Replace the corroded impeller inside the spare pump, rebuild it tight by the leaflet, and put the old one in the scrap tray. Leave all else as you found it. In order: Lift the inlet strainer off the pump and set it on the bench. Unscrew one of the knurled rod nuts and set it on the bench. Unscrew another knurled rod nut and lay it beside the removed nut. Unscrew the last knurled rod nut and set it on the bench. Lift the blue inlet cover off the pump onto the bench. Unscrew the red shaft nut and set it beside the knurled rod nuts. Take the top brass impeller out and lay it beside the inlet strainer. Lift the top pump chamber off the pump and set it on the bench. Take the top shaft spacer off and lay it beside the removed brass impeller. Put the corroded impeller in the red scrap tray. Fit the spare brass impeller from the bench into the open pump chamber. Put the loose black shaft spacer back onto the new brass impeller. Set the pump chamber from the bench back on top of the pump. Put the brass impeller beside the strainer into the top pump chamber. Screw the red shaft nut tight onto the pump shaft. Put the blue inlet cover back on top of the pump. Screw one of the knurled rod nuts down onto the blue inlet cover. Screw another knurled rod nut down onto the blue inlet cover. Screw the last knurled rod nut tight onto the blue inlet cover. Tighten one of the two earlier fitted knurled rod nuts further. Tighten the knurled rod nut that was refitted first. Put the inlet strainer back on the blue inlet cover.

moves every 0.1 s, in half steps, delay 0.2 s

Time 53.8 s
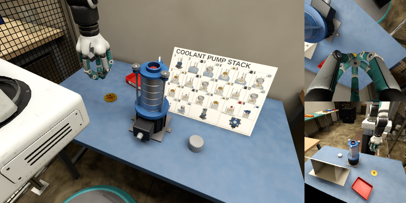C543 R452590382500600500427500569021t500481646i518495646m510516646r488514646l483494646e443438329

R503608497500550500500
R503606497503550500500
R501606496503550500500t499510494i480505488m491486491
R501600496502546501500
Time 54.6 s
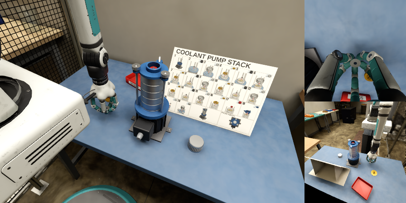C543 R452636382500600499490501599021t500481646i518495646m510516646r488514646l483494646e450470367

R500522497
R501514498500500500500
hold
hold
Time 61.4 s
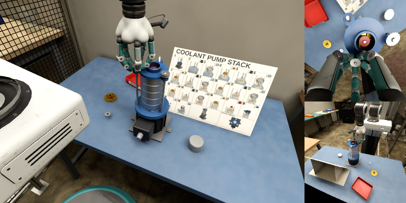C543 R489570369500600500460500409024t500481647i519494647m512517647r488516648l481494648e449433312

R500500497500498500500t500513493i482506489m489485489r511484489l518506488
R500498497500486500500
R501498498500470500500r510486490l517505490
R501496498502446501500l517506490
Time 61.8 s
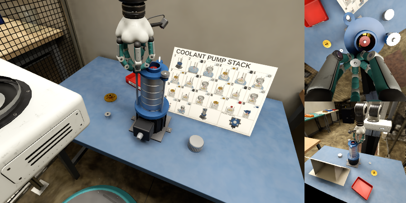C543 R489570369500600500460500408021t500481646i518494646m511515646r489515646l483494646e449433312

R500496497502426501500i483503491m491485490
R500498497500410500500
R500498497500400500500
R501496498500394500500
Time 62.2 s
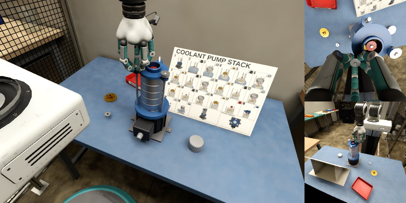C543 R489570369500600500505500400021t500481646i518495646m510516646r488514646l483494646e449433312

R501496498500394500500
R501498498500394500500
R501498498500394500500r512487490l517507490
R500496497500394500500
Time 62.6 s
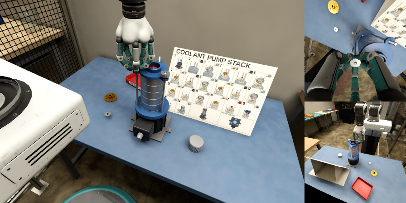C543 R489570369500600500574500433021t500481646i518495646m511515646r489514646l483494646e449433312

R500498497500394500500i483503491m493485491l517508490
R501498498499394502500
R500496497499394502500
R500496497500394500500
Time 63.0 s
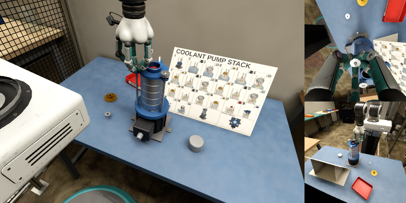C543 R489570369500600500600500506021t500481646i518494646m511515646r489515646l483495646e448433312

R500498497500394500500
R498498499500394500500m490486491l517506490
R498498499502394501500
R500496497502394501500
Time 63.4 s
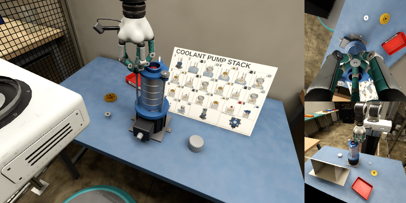C543 R489570369500600500565500576021t500481646i518494646m512515646r490515646l483495646e449433312

R500496497500394500500
R500498497500394500500
R500498497500394500500i483505490m490486490r510486490l517505489
R500496497500396500500
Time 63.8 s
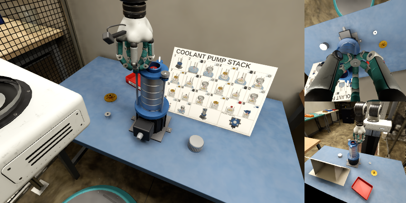C543 R489570369500600500491500600021t500481646i518494646m512515646r490515646l483495646e449433312

R500498497500394500500
R500498497500394500500
R500496497501394498500
R500496497501394498500
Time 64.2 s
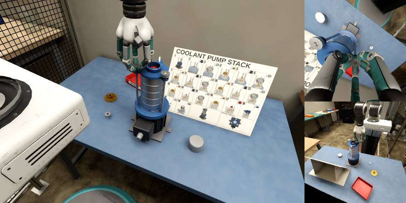C543 R489570369500600500423500564021t500481646i518494646m511515646r489515646l483494646e449433312

R500496497500394500500
R500496497500396500500
R500498497502402501500
R500496497502412501500t500510495i485504492m492488492r509488492l515505492
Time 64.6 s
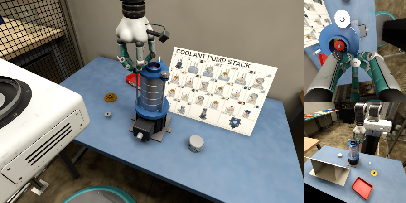C543 R489570369500600500401500490021t500481646i518494646m511515646r489515646l483494646e449433312

R500496497500434500500t500504498i494502497m497495497r504495497l506502497
R500498497500456500500t500499500i501500500m500501500r500501500l499500500
R500498497500476500500
Rm501500500r500501500
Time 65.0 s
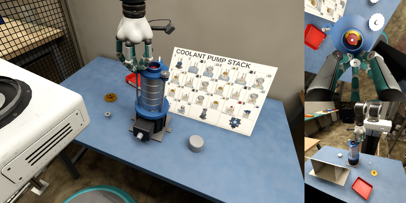C543 R489570369500600500420500440022t500481646i518494646m511515646r489515646l482494646e449433312

R501498498500498500500t500499500i500499500m501500500l500500499
Rt500498499i502499499m502501499r499502499l498500499
Rt500497499m502502499l497499499
R500498497500502500500t500498500i502499500
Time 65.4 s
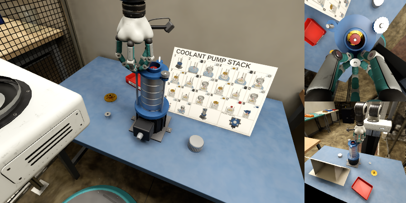C543 R489569369500600500427500431026t500479646i520494646m512517647r488517647l481493646e449433312

R500494497500514500500r499502501l498499501
R500492497500528500500m500501501r499502501
R500492497500550500500t500499501i501499501m500501501l499500501
R501494498500572500500r499501500
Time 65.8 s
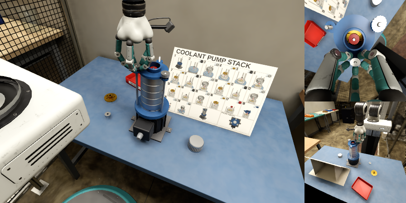C543 R489569369500600500424500434030t500477646i522493646m514519645r487518646l478492646e448433311

R501496498500588500500
R500498497500600500500
R500498497500604500500
R500498497500606500500
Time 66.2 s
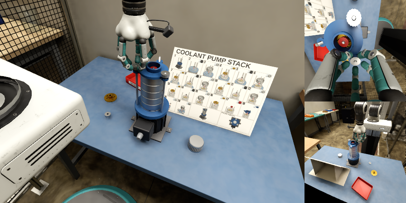C543 R489568369500600500401500488032t500476647i523492647m514520646r486520646l477492647e448433311

R501498498500606500500
R501498498500606500500
R501496498500606500500
R500498497500604500500
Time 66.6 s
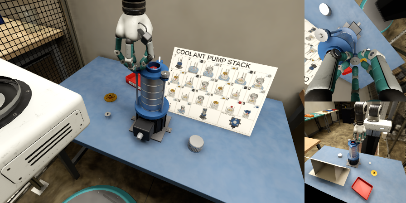C543 R489568369500600500416500555032t500475647i523492647m514520646r486520646l477492647e448433311

R500498497500604500500
R500498497500606500500
R501498498500606500500
R500500497500606500500
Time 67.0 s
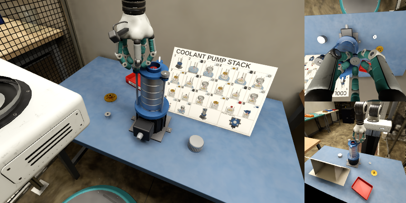C543 R489568369500600500490500600033t500476647i523492647m514520646r486520646l477492647e448432310

R500500497500606500500
R500498497500606500500
R501498498500604500500
R501500498500604500500
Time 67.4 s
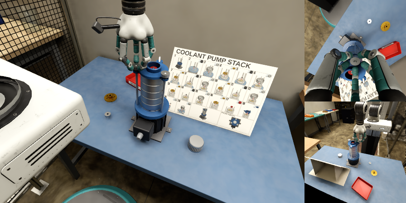C543 R489568369500600500564500576033t500476647i523492647m514520646r486520646l477492647e448432310

R503500497500606500500
R501498496500606500500
R500498497500606500500
R500500497501606498500
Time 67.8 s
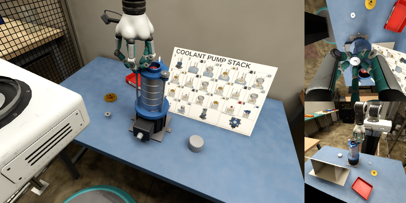C543 R489568369500600500598500518033t500476647i523492647m514520646r486520646l477492647e448433311

R501502498501606498500
R500500497500606500500
R501500498500606500500
R501500498500604500500
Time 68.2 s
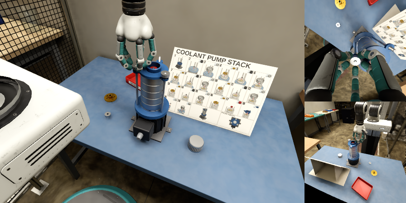C543 R489568369500600500575500434033t500476647i523492647m514520646r486520646l477492647e448432311

R500500497500604500500
R500500497500598500500
R500500497501588498500
R500504497501570498500
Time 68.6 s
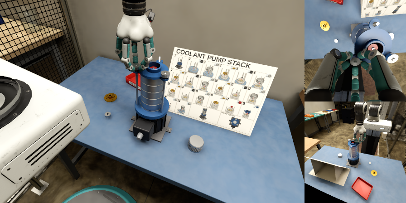C543 R489568369500600500516500401033t500476647i523492647m514520646r486520646l477492647e448433311

R500508497500548500500t500501500i499501500
R501506498500524500500t500505500i496502500m498497500r502497500l504501500
R501502498500504500500t500506500i496502500m497496500
R501500498500486500500t500506500i496501500r502496500l505502500
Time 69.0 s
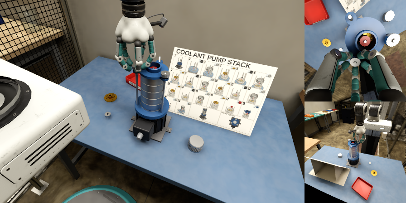C543 R489569369500600500462500408032t500476647i521493646m514520646r486520646l477492647e448433311

R500500497500472500500t500501499i501500500m497496500r503496500l505502500
R500500497500452500500t500500499i501499500m500499500r501498500l501500500
R500500497502432501500t500506497i493500497m497495497r504496497l506502496
R501500498502414501500t500512495i486501494m493490493r507492494l512505493
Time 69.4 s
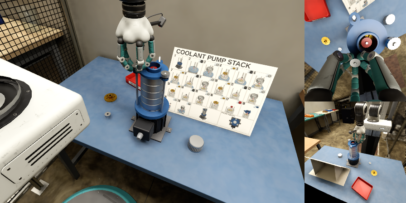C543 R489570369500600500475500403024t500480647i520496647m511516647r488516647l481493648e449433312

R501500498500402500500t500516492i480501490m490485489r510487490l518507489
R501498498500396500500i481502490l517506490
R500498497500394500500t500514493m491485491
R500498497500396500500i482501490
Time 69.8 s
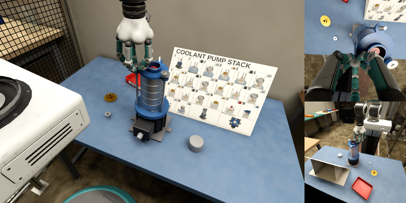C543 R489570369500600500540500408021t500481647i518496646m510515646r489515646l482494646e449433312

R500498497500396500500
R500498497500394500500
R500498497500394500500
R500498497500394500500
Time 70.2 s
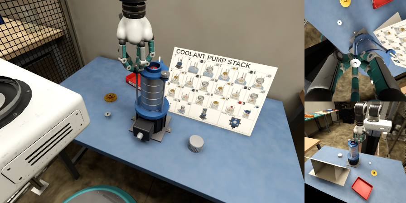C543 R489570369500600500589500454021t500481647i518496646m510515646r489515646l482494646e449433312

R500498497500394500500
R500498497500396500500i481500490m492485490r510488491
R500498497500396500500
R500498497500394500500
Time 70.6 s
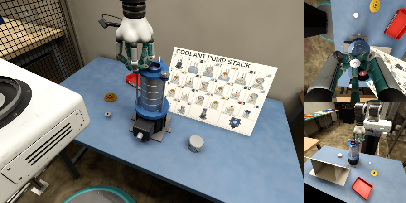C543 R489570369500600501591500541021t500482647i518496646m510515646r489515646l482494646e449433312

R500498497500394500500
R500498497500394500500
R500498497501394498500
R500498497501396498500
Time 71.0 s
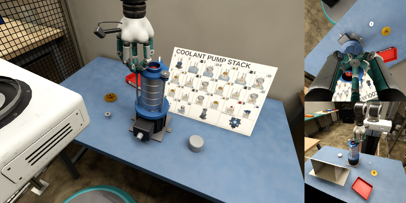C543 R489570369499600500535500594021t500481647i518496646m511515646r489515645l482494646e449433312

R500498497500396500500i481500490r509488492l517504490
R500498497500394500500
R500498497500394500500
R500498497500394500500
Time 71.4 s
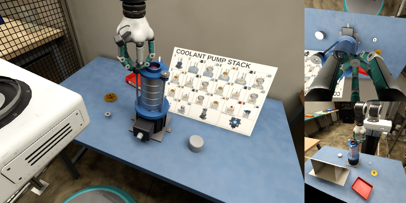C543 R489570369500600500458500591021t500481647i518495646m511515646r489515645l482494646e449433312

R500498497500396500500
R500498497502396501500
R501498498502394501500
R501498498503394500500
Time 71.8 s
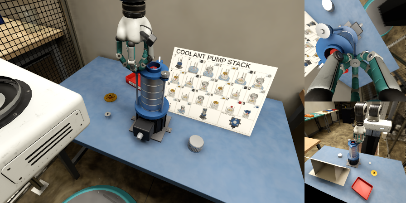C543 R489570369500600499406500534021t500481647i518495646m511515646r489515645l482494646e449433312

R500498497501400498500
R501498498500410500500
R501498498500428500500t500507496i490500495m496493496r505494496l509502495
R501498498502448501500t500500499i499500500m500499500r501500500l501500500
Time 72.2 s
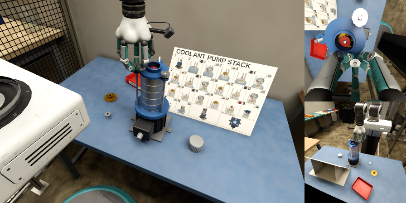C543 R489569369500600500405500467021t500481647i518495646m511515646r489515645l482494646e448433312

R500498497500470500500t500499500i501500500m500501500r500501500l499500500
R501498498500488500500r500501500
Rt500499500i500499499m501500499r500501499l500500499
Ri500499499m501500499r499501499l499500499
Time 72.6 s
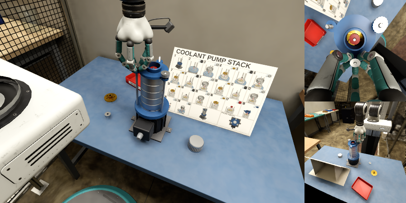C543 R489569369500600500427500432024t500479647i520496647m511516646r488516646l481493647e448433312

Rt500496500i503498500m503502500r498503500l496499500
Rt500497500m503503500
R500496497500510500500m502502500r499501500l498499500
R500492497500524500500t500499500i501499500m500501500
R500492497500546500500r500500501
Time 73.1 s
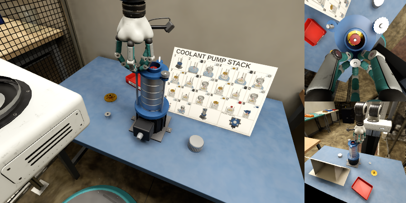C543 R489569369500600500427500431030t500476647i522494646m514518646r487519646l478493646e448433312

R501494498500568500500
R501498498500586500500m500500501l499500501
R500498497500598500500
R500498497500604500500
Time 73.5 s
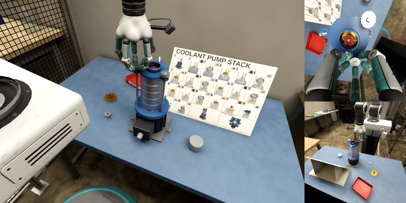C543 R489568369500600500409500459032t500476647i523493646m514519646r486519646l478492646e448433311

R500496497500604500500r499500500
R501496498500606500500
R501498498500606500500
R500498497500606500500
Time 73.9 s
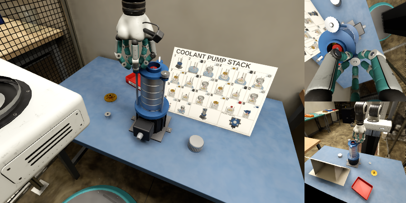C543 R489568369500600500406500533032t500476647i523493646m514520647r486519647l476492647e448432311

R500498497500606500500
R500498497500606500500
R501500498500604500500
R501500498500604500500
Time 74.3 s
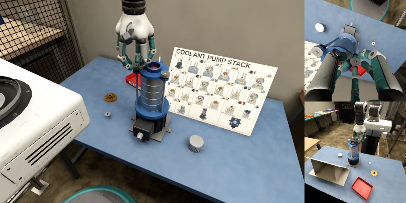C543 R489568369500600500458500591033t500476647i523493646m514520647r485519647l476492647e448432310

R500498497500606500500
R500498497500606500500
R500498497500606500500
R501500498500606500500
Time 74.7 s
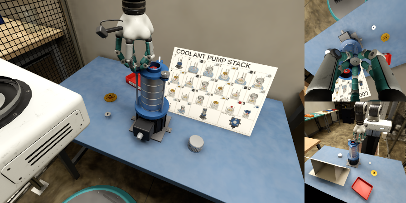C543 R489568369500600500535500594033t500476647i523493646m514520647r485519647l476492647e448432311

R501500498501606498500
R500498497501606498500
R500498497502604501500
R500498497502604501500
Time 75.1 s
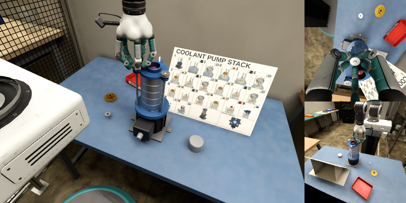C543 R489568369500600500592500540033t500476647i523493646m514520647r485519647l476492647e448433311

R501500498500606500500
R501500498500606500500
R500500497500606500500
R500500497500606500500
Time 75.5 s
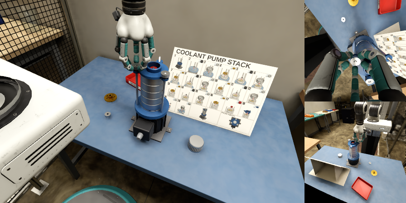C543 R489568369500600500593500463033t500476647i523493646m514520647r485519647l476492647e448432311

R500500497500604500500
R501500498500604500500
R501500498500600500500
R500500497500592500500
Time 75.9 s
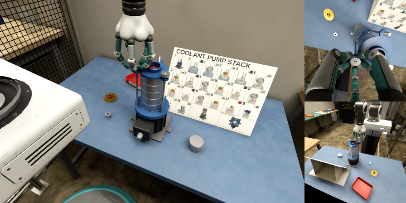C543 R489568369500600500539500408033t500476647i523493646m514520647r485519647l476492647e448433311

R500502497500574500500
R500504497500552500500
R501506498500528500500t500504500i497500501m498496500r503497500l504501500
R501502498500506500500t500506500i496501501m497495500r504496500l505502500
